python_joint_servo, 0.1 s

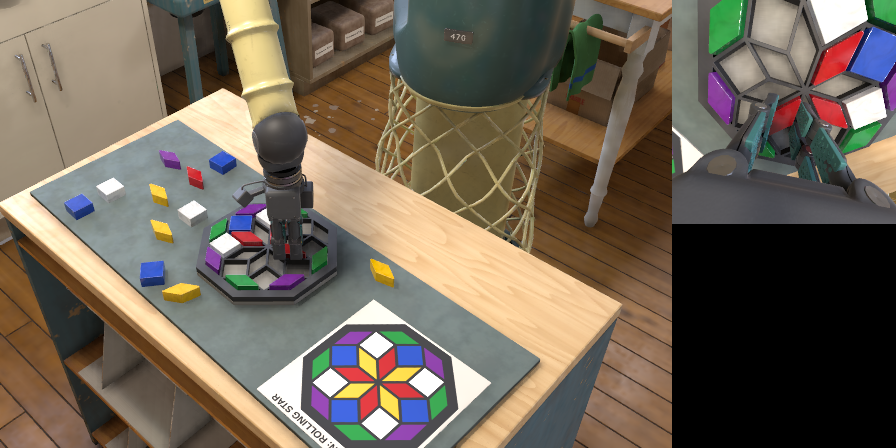R joints 131 19 21 106 -47 -39 -68, 726 -182 55, 0 1 -100, -95 -32 0, 26. Torso joints 655. Base. Camera 1649 229 987, -71 -25 -66, -32 95 -1
arm.servo_j([2.287, 0.325, 0.369, 1.852, -0.826, -0.681, -1.179])
arm.gripper.move(0.026)
torso.move(0.655)
base.move(0.000, 0.000, 0.000)

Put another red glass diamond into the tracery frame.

arm.servo_j([2.285, 0.324, 0.369, 1.852, -0.826, -0.679, -1.177])
arm.gripper.move(0.041)
